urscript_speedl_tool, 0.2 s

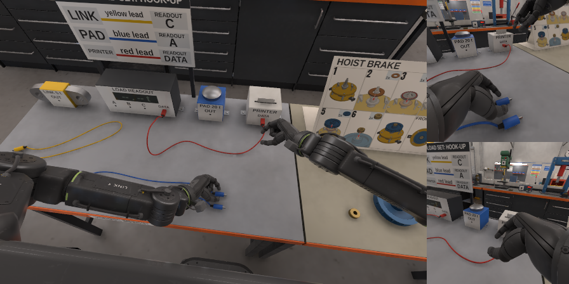R 151 500 360, -60 77 20, 11 -17 98, 12, tips 13 22 104, 13 56 105, 5 36 62, -9 34 55, -18 32 50. L 12 613 227, 61 79 -8, -13 0 -99, 11, tips 13 -22 104, 13 -56 105, 5 -36 63, -8 -33 56, -18 -33 50. Base. Head 7 56. Camera 1487, 0 83 56, 100 0 0

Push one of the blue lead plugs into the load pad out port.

speedl(in_tool([0.001, -0.002, 0.000, 0.00, 0.00, 0.00]), a=5) # right
rq_move(218) # right
set_thumb([0.000, 0.000, 0.000]) # right
set_index([0.000, 0.000, 0.000]) # right
set_middle([0.000, 0.000, 0.000]) # right
set_ring([0.000, 0.000, 0.000]) # right
set_little([0.000, 0.000, 0.000]) # right
speedl(in_tool([-0.011, 0.000, 0.019, 0.00, 0.00, 0.00]), a=5) # left
rq_move(221) # left
set_thumb([0.000, 0.000, 0.000]) # left
set_index([0.000, 0.000, 0.000]) # left
set_middle([0.000, 0.000, 0.000]) # left
set_ring([0.000, 0.000, 0.000]) # left
set_little([0.000, 0.000, 0.000]) # left
set_base([0.000, 0.000, 0.00])
set_head([0.00, 0.00])
